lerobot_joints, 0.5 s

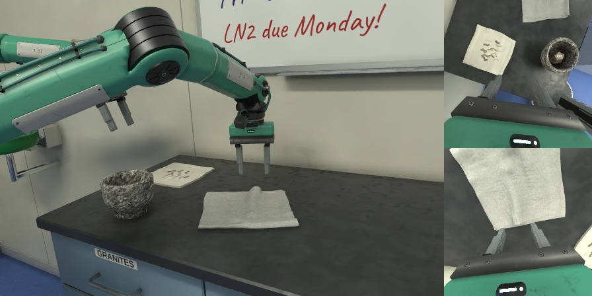R joints -62 135 36 65 124 -72 -17, 693 -512 923, -1 0 -100, -37 93 0, 56. L joints 117 6 -108 79 -55 61 -14, 607 -136 1047, 5 -35 -94, -98 -18 1, 70. Torso joints 558. Camera -113 -935 1228, 81 52 -26, 52 -85 -8
{"right_j1.pos": -61.6, "right_j2.pos": 135.4, "right_j3.pos": 36.1, "right_j4.pos": 64.6, "right_j5.pos": 123.7, "right_j6.pos": -71.6, "right_j7.pos": -16.9, "right_grip.pos": 51, "left_j1.pos": 116.6, "left_j2.pos": 5.7, "left_j3.pos": -108.3, "left_j4.pos": 79.3, "left_j5.pos": -55.2, "left_j6.pos": 61.0, "left_j7.pos": -14.3, "left_grip.pos": 64, "t1.pos": 557.8}

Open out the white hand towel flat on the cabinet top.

{"right_j1.pos": -64.6, "right_j2.pos": 134.5, "right_j3.pos": 35.9, "right_j4.pos": 65.1, "right_j5.pos": 123.0, "right_j6.pos": -68.2, "right_j7.pos": -17.1, "right_grip.pos": 42, "left_j1.pos": 109.0, "left_j2.pos": -1.0, "left_j3.pos": -106.0, "left_j4.pos": 70.9, "left_j5.pos": -57.6, "left_j6.pos": 46.7, "left_j7.pos": -14.3, "left_grip.pos": 64, "t1.pos": 558.1}
